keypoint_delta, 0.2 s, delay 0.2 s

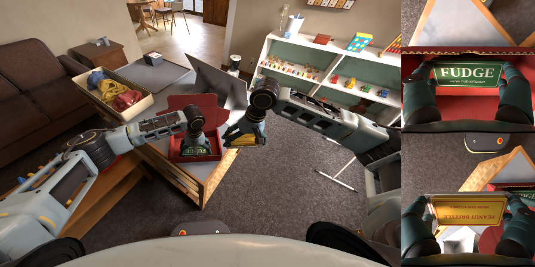R 169 441 300, 0 100 0, -100 0 -5, 112, tips 19 -76 125, 19 75 125, -19 75 126, -19 -76 125. L -25 553 322, 0 100 0, -100 0 -5, 112, tips 18 68 130, 19 -69 129, -19 -70 129, -19 67 130. Base. Head -3 53. Camera 1416, 0 80 60, 100 0 0

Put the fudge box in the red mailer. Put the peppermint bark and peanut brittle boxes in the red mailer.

R498500499t500511505i500479508m500482507r500522508 L500500500505499500494499500t500485505i500520506m500527507r500482505 B500500500
